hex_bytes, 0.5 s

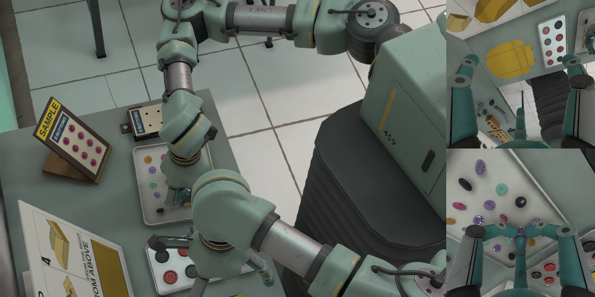R -22 1323 756, 0 100 1, 45 0 -89, 10, tips 0 -14 133, 14 8 133, -8 4 132. L 35 1090 472, 0 100 0, -48 0 88, 142, tips 0 82 147, 71 -41 147, -71 -41 147. Base. Camera 1331, 3 84 55, 100 -4 0

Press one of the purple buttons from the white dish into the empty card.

8048057907DE7EB800DE48007AC80A85683480C7B181C811800800800800800800000800800800800800800800800800800800800
